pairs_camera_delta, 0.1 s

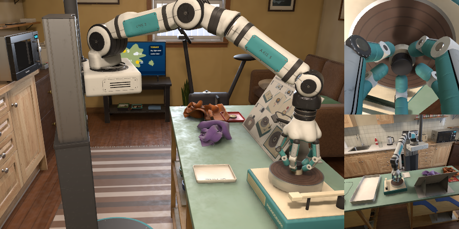R 384 150 941, 0 94 34, 95 11 -31, 39, tips 0 -28 147, 26 -8 146, 17 22 147, -16 22 146, -26 -9 147. Base. Camera 573, 1 -94 -33

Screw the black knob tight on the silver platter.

position x=+0 y=+0 z=+0 rotation rx=+0.2 ry=-9.6 rz=-3.4 grip=+1 index index_x=+0 index_y=+0 index_z=+0 middle middle_x=+0 middle_y=+0 middle_z=+0 ring ring_x=+0 ring_y=+0 ring_z=+0 little little_x=+0 little_y=+0 little_z=-1 | base forward=+0 left=+0 turn_left=+0.0
